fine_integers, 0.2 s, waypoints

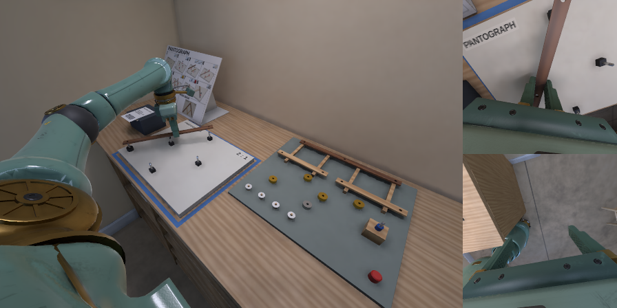R 381 -469 1098, 0 0 -100, 0 -100 0, 110. L 456 623 922, 3 -8 -100, -55 -83 5, 19. Base. Camera 159 59 1310, 56 53 -63, 69 -73 0
38057,-46916,109815,31416,3,5,11000,45577,62342,92166,29374,-8875,825,1878,0,0,0

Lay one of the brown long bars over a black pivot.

38051,-46932,109811,31417,3,13,11000,45541,62432,91841,29378,-8871,816,0,-2,-1,-1
